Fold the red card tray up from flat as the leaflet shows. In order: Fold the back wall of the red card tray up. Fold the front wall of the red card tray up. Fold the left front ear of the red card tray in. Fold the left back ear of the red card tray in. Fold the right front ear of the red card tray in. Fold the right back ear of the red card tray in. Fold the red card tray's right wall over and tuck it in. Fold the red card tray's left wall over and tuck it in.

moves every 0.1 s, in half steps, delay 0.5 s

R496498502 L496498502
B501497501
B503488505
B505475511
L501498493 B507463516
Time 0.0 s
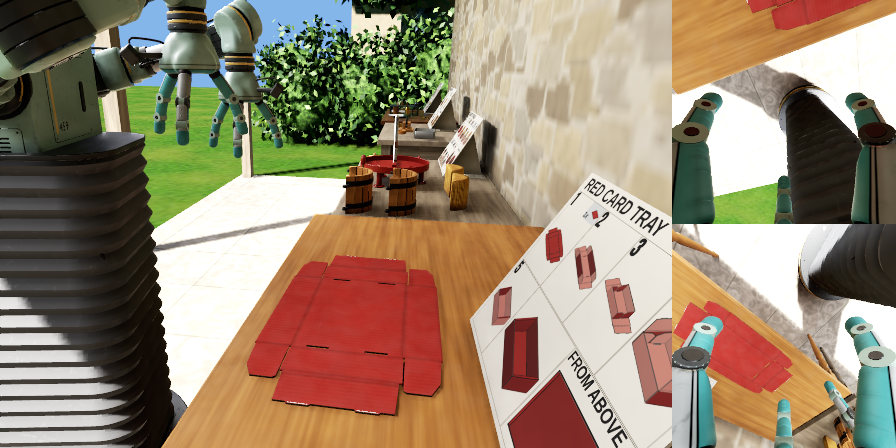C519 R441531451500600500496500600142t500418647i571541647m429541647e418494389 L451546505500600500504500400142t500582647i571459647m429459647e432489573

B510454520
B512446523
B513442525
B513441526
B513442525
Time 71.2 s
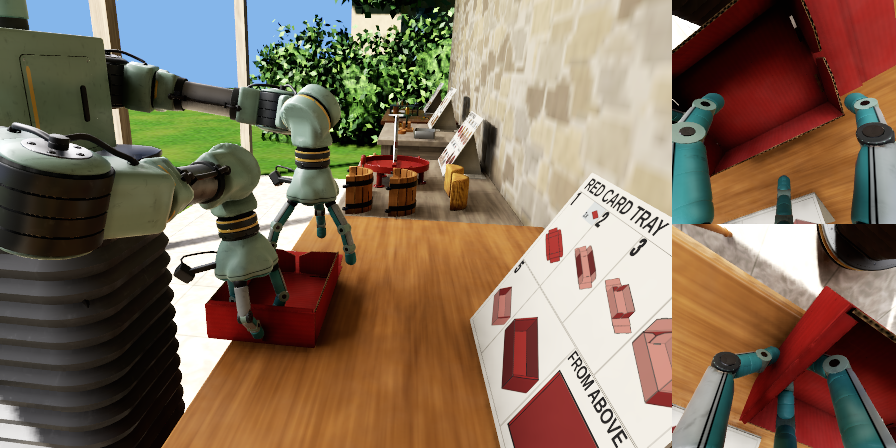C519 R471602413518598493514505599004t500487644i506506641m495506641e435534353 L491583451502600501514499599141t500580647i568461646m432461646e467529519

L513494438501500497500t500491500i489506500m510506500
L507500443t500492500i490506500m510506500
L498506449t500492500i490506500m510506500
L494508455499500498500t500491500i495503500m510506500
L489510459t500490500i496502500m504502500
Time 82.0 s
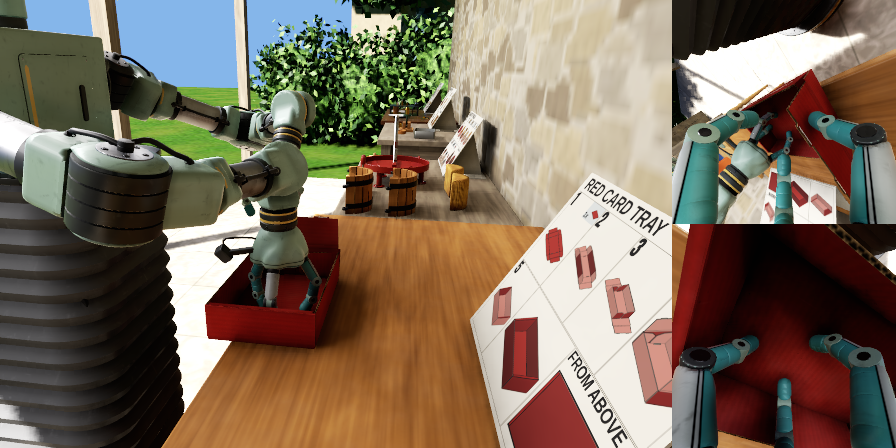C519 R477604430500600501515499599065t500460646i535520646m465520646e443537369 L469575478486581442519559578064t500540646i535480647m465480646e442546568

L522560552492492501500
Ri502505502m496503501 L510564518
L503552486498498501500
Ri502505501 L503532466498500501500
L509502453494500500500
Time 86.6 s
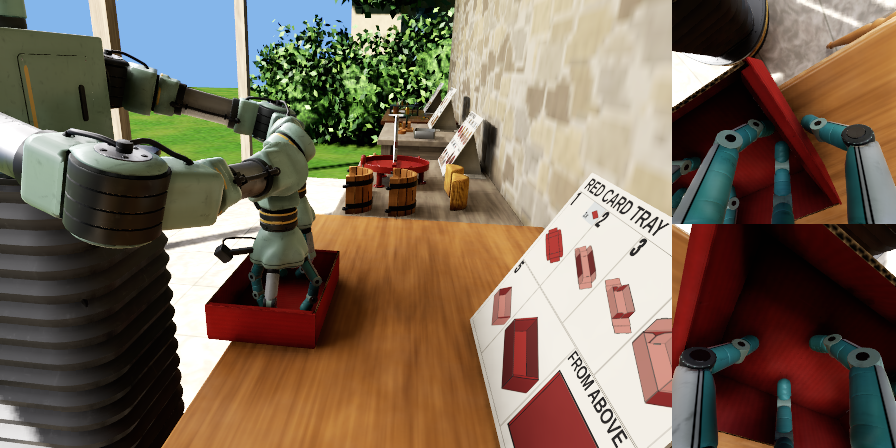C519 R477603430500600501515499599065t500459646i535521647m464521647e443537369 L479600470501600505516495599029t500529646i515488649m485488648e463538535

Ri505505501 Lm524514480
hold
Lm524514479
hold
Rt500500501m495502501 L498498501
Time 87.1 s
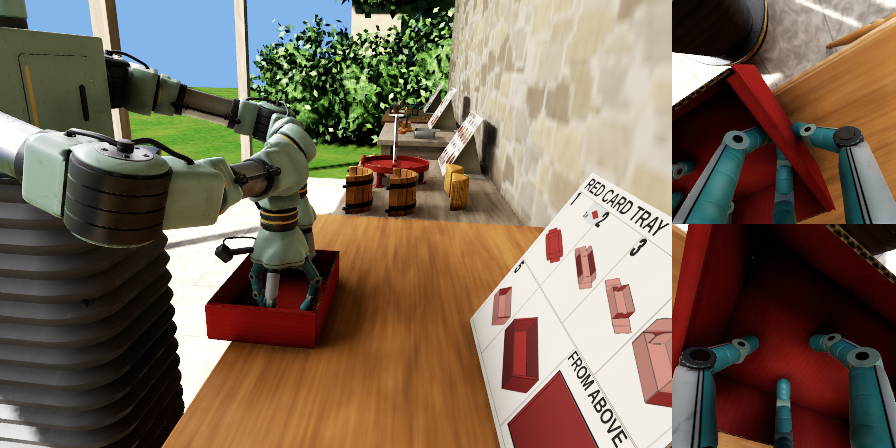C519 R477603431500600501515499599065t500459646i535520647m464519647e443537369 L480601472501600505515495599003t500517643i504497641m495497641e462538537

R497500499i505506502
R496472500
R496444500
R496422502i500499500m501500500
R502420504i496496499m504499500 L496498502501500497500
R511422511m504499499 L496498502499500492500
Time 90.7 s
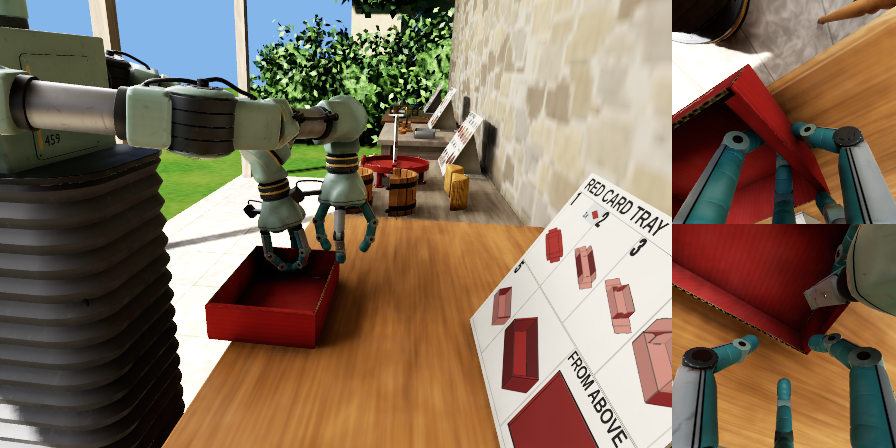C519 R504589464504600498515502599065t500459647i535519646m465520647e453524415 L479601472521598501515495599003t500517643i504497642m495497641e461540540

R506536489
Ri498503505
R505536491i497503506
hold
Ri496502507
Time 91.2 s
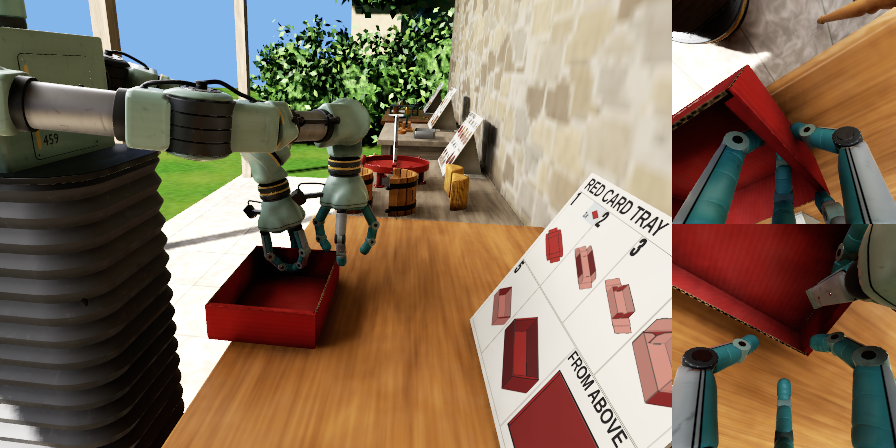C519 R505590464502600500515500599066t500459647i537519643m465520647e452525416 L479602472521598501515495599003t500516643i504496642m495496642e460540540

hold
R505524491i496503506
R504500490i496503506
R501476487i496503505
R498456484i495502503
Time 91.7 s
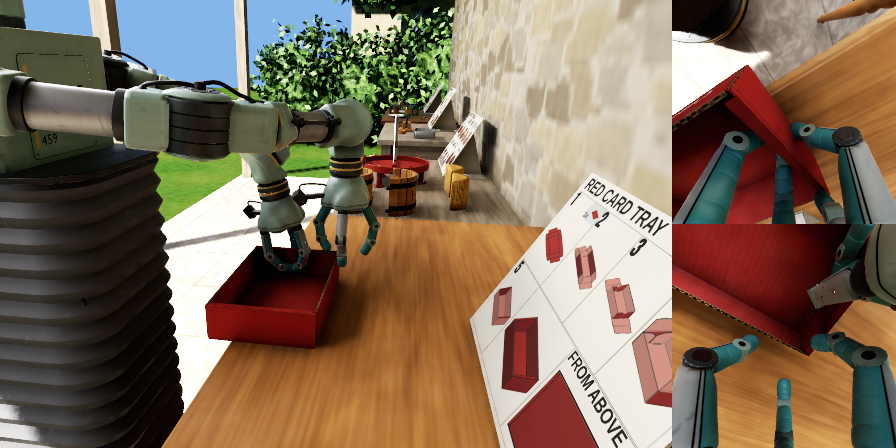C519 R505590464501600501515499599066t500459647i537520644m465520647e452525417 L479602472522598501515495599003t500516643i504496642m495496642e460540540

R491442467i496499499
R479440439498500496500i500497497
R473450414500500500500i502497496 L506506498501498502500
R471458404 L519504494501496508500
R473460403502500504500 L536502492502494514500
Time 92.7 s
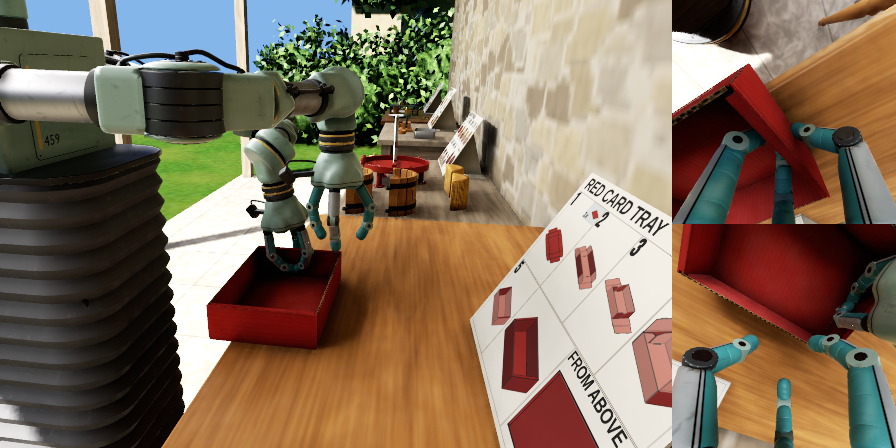C519 R501576446504600498515502599065t500459647i534520647m465520647e453516397 L481602471518598502514495599003t500516643i505496642m495496641e461540540

R477468423502500504500 L534494494501494513500m524515478
R486480456
L504496500
hold
hold
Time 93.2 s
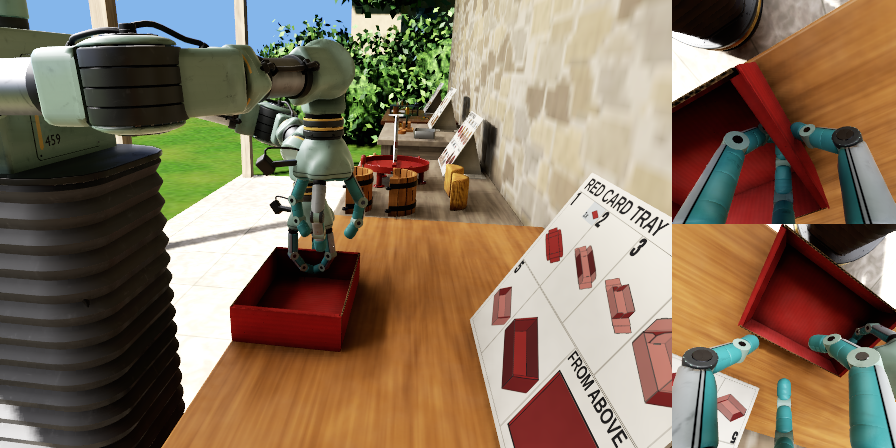C519 R495567425502600500515500599065t500459647i535520647m465520647e448510374 L491601470505600504510495599003t500516643i505496642m495496642e463538534

hold
hold
hold
R496500502
hold
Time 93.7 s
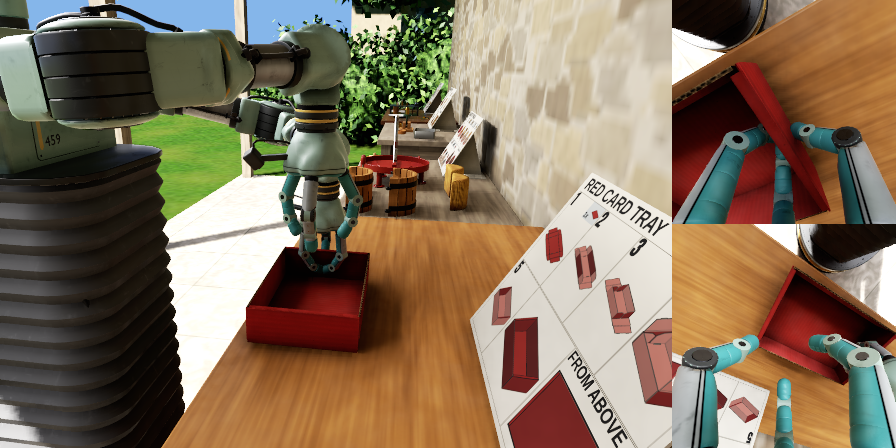C519 R493564417501600500515500599065t500459647i535520647m465520647e444508365 L495601470500600504508496600003t500516643i505496642m495496642e464537530

hold
R497498499
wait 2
L498494501t500489495i486509490m513508491
L498492501t500499500i499500500m501500500
L498488501t500501500i501499500m499499500
L498482501t500502500i502499500m498499500
L498464501498504501500t500503499i502499499m497499499
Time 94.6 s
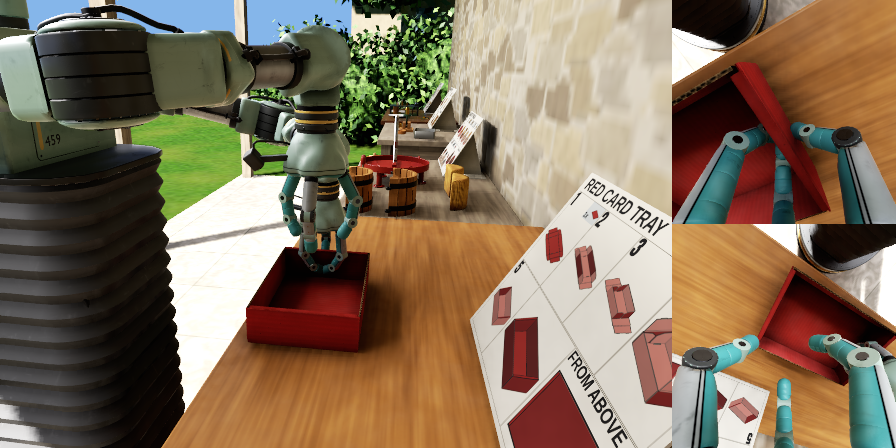C519 R493564417500600500515500599065t500459647i535520647m465520647e444508365 L495601470500600504508496600003t500516643i505496642m495496642e464537531

L497446503496506500500t500509501i511494501m489494502
L498434505494508500500t500522502i521488502m476488503
L499430507494508500500t500521502i524487503m475487503
L496426512494508502500t500513501m483491502
L495422519t500502501i510495501m492495501
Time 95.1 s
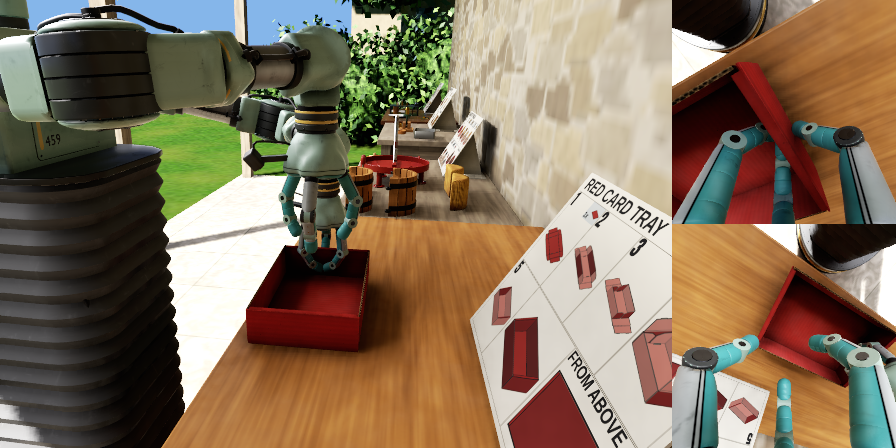C519 R493564417500600500515500599065t500459647i535520647m465520647e444508365 L495599470500600505508495600009t500519644i507495643m493494642e464536531

L491418530498502501500t500499501m496498501
L489414535
L486412540
L488416538
L491442525i501500500
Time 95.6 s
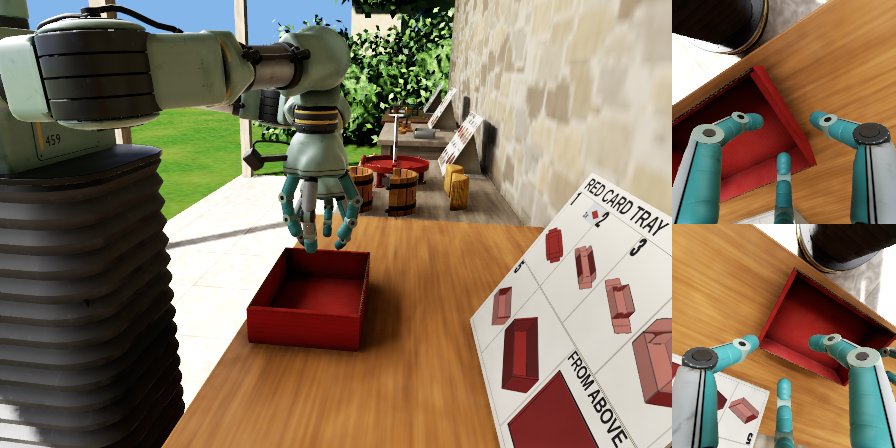C519 R493564417500600500515500599065t500459647i535520647m465520647e444508365 L494584471500600500514500599061t500541646i532481646m468481646e465528535

hold
L496494502
hold
hold
hold
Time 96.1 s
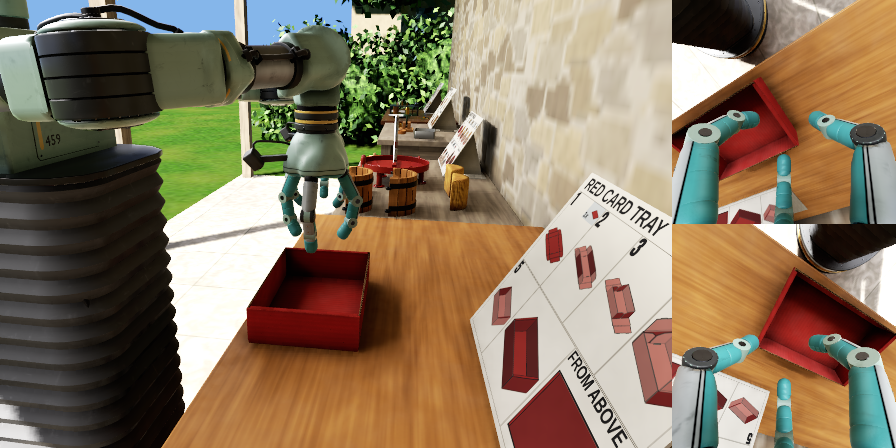C519 R493564417500600500515500599065t500459647i535520647m465520647e444508365 L492565480500600499514501599064t500540647i534480646m465480647e464516543

hold
hold
hold
hold
hold
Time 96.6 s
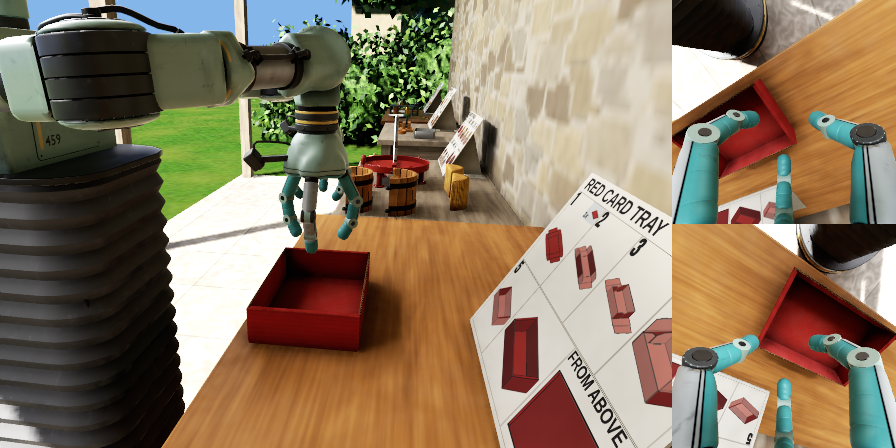C519 R493564417500600500515500599065t500459647i535520647m465520647e444508365 L492564480500600500514500599064t500540647i535480646m465480647e463513544

hold
hold
hold
hold
hold
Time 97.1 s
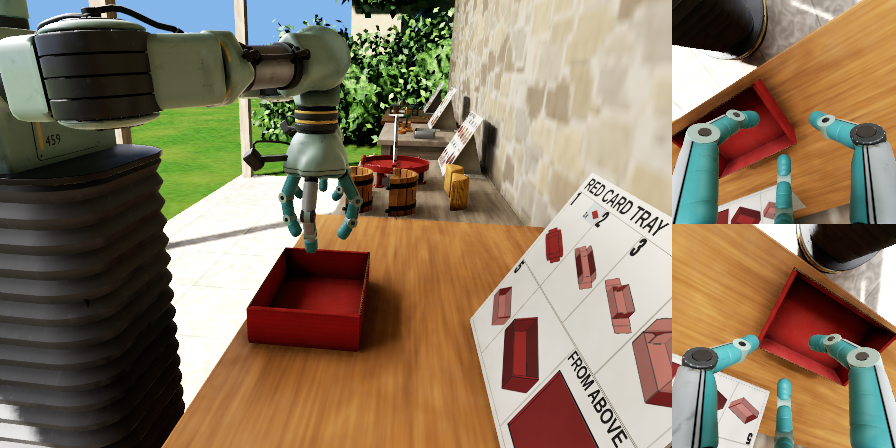C519 R493564417500600500515500599065t500459647i535520647m465520647e444508365 L492564480500600500514500599064t500540647i535480646m465480647e463513544

done
